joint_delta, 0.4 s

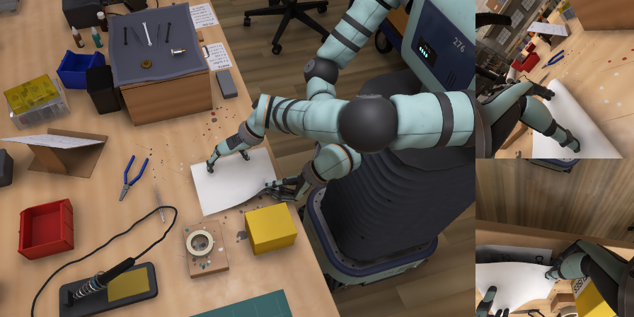R joints 47 2 -64 86 31 -114 -27, 469 36 777, 85 -46 -27, -5 45 -89, 0, tips 11 35 106, 18 43 106, 2 39 106. L joints 103 12 -115 74 74 -62 126, 555 -54 796, 1 0 -100, -100 -3 -1, 81, tips 13 10 103, 18 -89 104, 4 -90 105. Torso joints 225. Camera 669 473 1602, -14 -55 -83, -96 27 -1

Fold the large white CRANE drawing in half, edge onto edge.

R481542506550504495491500t503521492i498485494m502494496 L460434512401505501467500t500500500m500501500
